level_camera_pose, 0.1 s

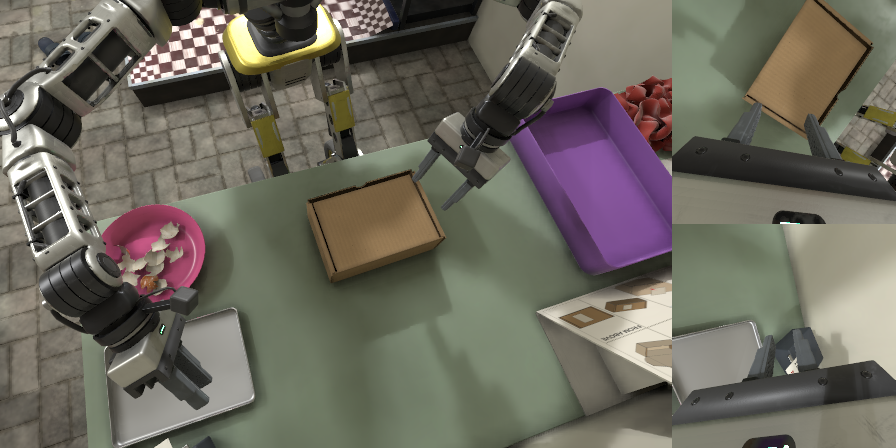R -165 542 -42, 50 64 -58, 18 -73 -66, 26. L 197 548 275, -29 92 -25, -65 0 76, 61. Base. Camera 1498, 4 94 35, 100 -4 0
R459636239550564442518427434026 L549637319471592475435500576061 B500500500

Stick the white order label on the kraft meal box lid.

R448637233546555430517417446026 L549637319471593475435500576061
